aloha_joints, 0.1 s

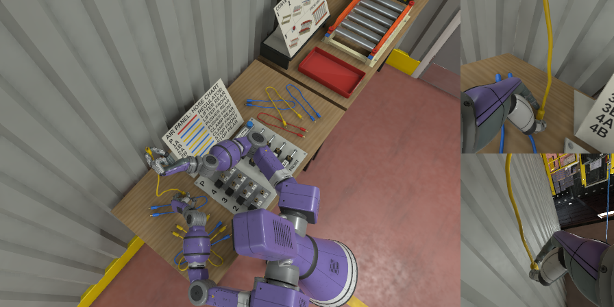R joints 108 50 -49 115 -2 -34 -38, 626 -170 1333, 76 -28 59, 34 94 1, 3, tips 17 34 124, 17 58 125, 6 46 62, -10 43 55. L joints 92 9 -76 88 24 -57 118, 586 -184 854, 10 -76 -64, -96 -25 15, 14, tips 15 -26 124, 16 -67 126, 6 -43 74, -10 -40 66. Torso joints 351. Base. Camera 206 234 2370, 13 -41 -90, -97 -25 -2
[1.610, 0.158, -1.327, 1.529, 0.416, -0.987, 2.060, 0.15, 0.015, -0.026, 0.124, 0.016, -0.067, 0.126, 0.006, -0.043, 0.074, -0.010, -0.040, 0.066, 1.888, 0.871, -0.863, 2.000, -0.027, -0.600, -0.656, 0.03, 0.017, 0.034, 0.124, 0.017, 0.058, 0.125, 0.006, 0.046, 0.062, -0.010, 0.043, 0.055, 0.351, 0.000, 0.000, 0.000]

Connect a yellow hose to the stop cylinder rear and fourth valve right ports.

[1.603, 0.152, -1.326, 1.519, 0.389, -0.972, 2.068, 0.08, 0.015, -0.031, 0.124, 0.016, -0.062, 0.126, 0.006, -0.043, 0.074, -0.010, -0.041, 0.066, 1.889, 0.871, -0.863, 2.000, -0.027, -0.601, -0.656, 0.00, 0.017, 0.049, 0.119, 0.019, 0.043, 0.119, 0.006, 0.046, 0.062, -0.010, 0.043, 0.055, 0.351, 0.000, 0.000, 0.000]
